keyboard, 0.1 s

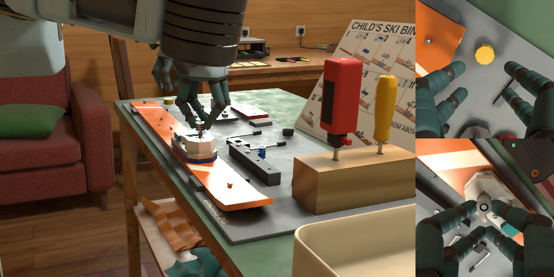R -7 227 839, 0 100 0, -91 0 42, 12, tips 18 -15 130, 19 13 131, -19 7 131, -19 -4 131. L -105 251 1327, 0 100 1, 65 0 76, 43, tips 19 30 131, 19 -30 131, -19 -30 131, -19 30 131. Base. Camera 1140, 0 30 95, 100 0 0

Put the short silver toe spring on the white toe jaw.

R> f2 x12
